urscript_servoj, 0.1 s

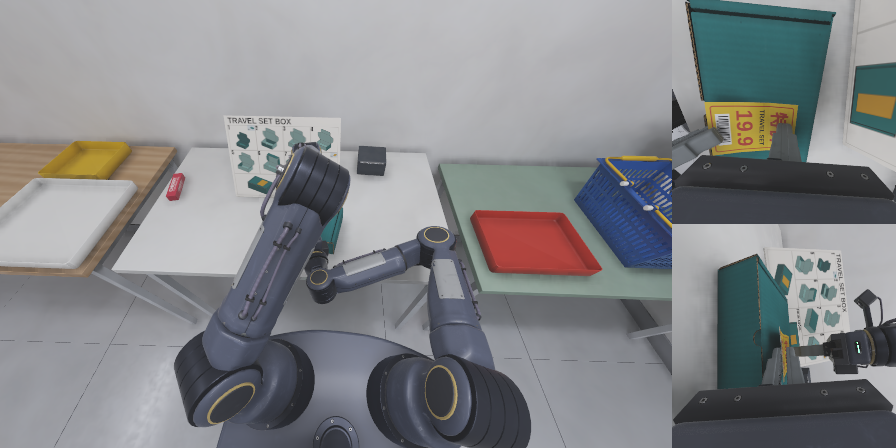R joints 8 102 57 114 -4 -91 12, 468 144 94, 91 35 -24, 26 -3 96, 7. L joints -40 64 -58 78 35 61 68, 560 139 86, 0 0 -100, 99 -12 0, 0. Torso joints 505. Base. Camera 47 7 710, 59 6 -80, 10 -99 0
servoj([0.1379, 1.7788, 1.0016, 1.9982, -0.0703, -1.5868, 0.2162]) # right
rq_move(240) # right
servoj([-0.6989, 1.1232, -1.0201, 1.3653, 0.6084, 1.0677, 1.1895]) # left
rq_move(255) # left
set_torso([0.505])
set_base([0.000, 0.000, 0.0000])

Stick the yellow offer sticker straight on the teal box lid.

servoj([0.1356, 1.7799, 1.0030, 1.9985, -0.0687, -1.5905, 0.2154]) # right
rq_move(220) # right
servoj([-0.6978, 1.1258, -1.0189, 1.3657, 0.6094, 1.0654, 1.1900]) # left
